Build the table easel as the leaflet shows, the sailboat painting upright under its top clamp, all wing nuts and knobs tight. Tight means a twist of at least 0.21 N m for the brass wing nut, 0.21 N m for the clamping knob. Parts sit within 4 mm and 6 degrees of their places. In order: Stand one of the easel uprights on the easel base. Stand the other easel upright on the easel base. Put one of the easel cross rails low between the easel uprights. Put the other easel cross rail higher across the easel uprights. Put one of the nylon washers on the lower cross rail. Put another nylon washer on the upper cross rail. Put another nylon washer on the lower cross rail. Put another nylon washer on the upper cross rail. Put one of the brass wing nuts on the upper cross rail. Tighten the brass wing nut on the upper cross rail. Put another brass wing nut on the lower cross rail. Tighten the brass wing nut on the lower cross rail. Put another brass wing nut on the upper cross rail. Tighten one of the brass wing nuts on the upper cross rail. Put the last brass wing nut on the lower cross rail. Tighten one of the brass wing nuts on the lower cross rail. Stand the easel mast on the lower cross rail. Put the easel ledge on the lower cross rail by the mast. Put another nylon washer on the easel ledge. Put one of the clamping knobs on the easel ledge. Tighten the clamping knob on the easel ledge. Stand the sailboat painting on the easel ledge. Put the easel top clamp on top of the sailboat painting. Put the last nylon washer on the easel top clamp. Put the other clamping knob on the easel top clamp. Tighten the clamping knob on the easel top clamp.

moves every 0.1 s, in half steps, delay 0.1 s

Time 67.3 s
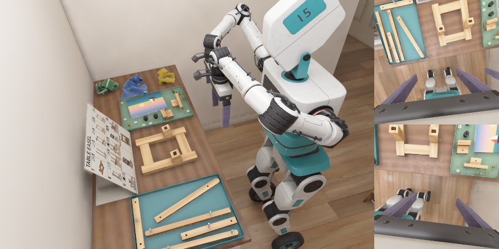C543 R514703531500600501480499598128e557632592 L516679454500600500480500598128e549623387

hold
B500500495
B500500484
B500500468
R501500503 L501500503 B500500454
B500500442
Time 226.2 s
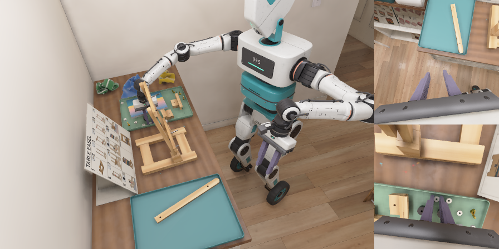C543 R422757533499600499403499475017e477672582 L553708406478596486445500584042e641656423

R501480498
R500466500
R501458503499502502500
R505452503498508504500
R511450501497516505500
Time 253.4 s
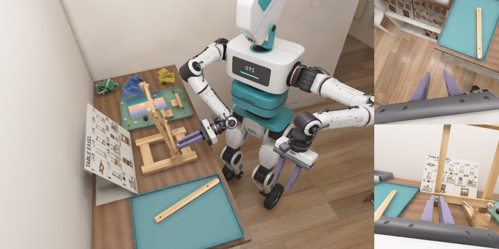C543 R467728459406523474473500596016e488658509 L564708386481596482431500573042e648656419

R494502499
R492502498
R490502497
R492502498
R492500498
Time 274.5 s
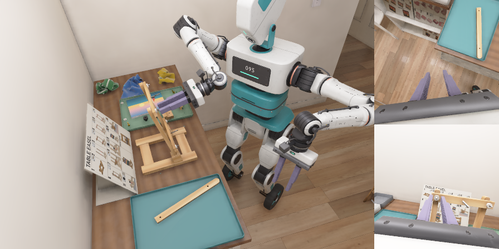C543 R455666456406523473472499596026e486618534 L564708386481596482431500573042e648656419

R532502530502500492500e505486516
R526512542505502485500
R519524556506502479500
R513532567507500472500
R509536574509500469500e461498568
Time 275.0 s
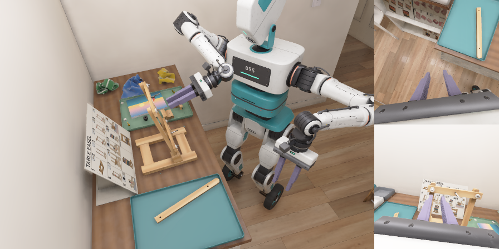C543 R464668465409533474472499596026e485616540 L564708386481596482431500573042e648656419

R509538579510502467500
R509536576509502469500
R505538574509500469500
R499542573510500467500
R493544571512498468500
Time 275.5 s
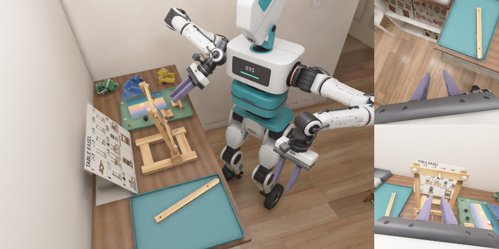C543 R466678486423560478471499596026e473618560 L564708386481596482431500573042e648656419

R485544569513496471500e467538587
R479544568513494471500
R479544568514494471500
R481544564514492473500
R482544563514492473500
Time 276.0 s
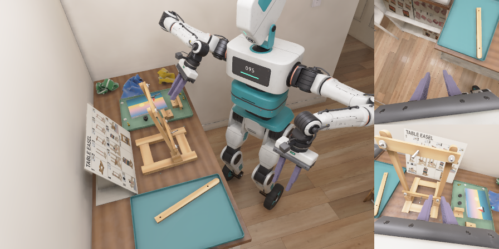C543 R462690505444581483466497594026e464630583 L564708386481596482431500573042e648656419

R483544565514492471500
R481544564514492473500
R478544561513492475503
R473540554514486478500
R466536545513480482500e509534540
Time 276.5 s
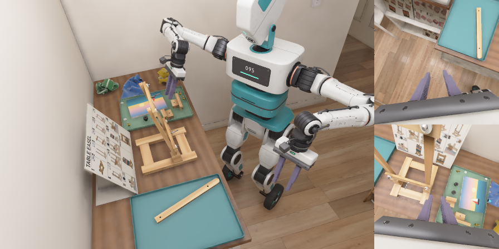C543 R456702522468594490457495590026e462646602 L564708386481596482431500573042e648656419

R458534539511474488500
R454532533509470491496
R451534531509468491500
R451536527509468491500
R450538524508466493500
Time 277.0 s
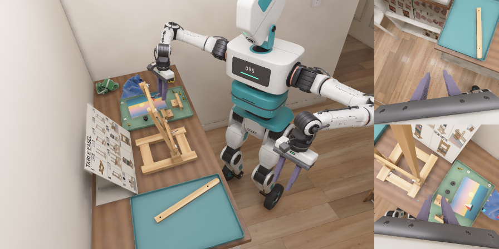C543 R445712533482598494435493576029e464655611 L564708386481596482431500573042e648656420

R451538522508466493496
R451538522508468493500
R451536522508466493497
R451534518507466495500
R453532514504466496500e491494482
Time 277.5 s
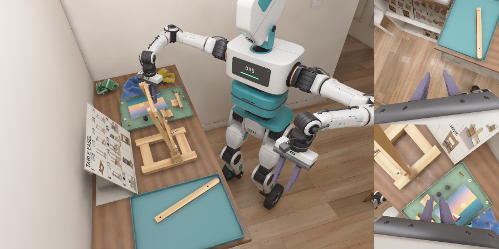C543 R431722539493600497414495552018e463658610 L564708386481596482431500573042e648656420

R454528506504466497500
R455522500503466499500
R456522494503464499500
R455522491502464501500
R456520489500466500500
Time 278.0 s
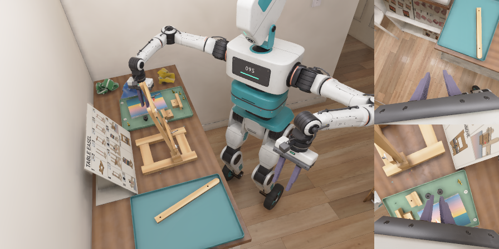C543 R418729540497600499402497521018e460657603 L564708386481596482431500573042e648656420

R458518490500466500500
R460520491500464500500
R462520492500464500500
R460520491502464501500e489500461
R459518488502464501500
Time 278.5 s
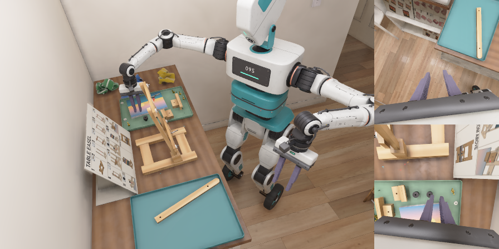C543 R407735537499600499401499488018e456658594 L564708386481596482431500573042e648656420

R459518488500466500500
R461520489500468500500
R463522488500472500500
R466522487500476500500
R470524489501486503500
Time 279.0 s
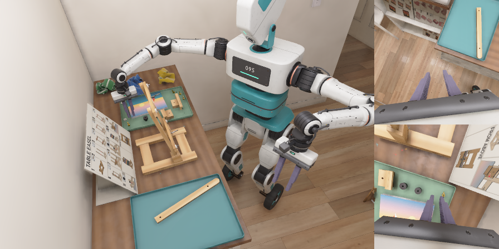C543 R396741534500600499409500458018e454661580 L564708386481596482431500573042e648656419

R476524490501494503500
R481520493
R487512495
R493506496
hold
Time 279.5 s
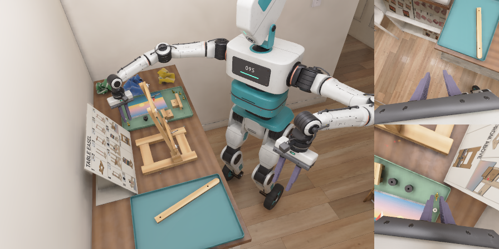C543 R390746531500600500412500452018e453666571 L564708386481596482431500573042e648656419

hold
hold
hold
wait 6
R501508503
R501514503
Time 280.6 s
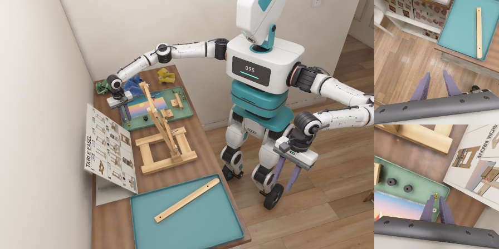C543 R390746531499600500412499452018e453666570 L564708386481596482431500573042e648656419

R501522503
R501524503
R499524502
R498522499
R501518498
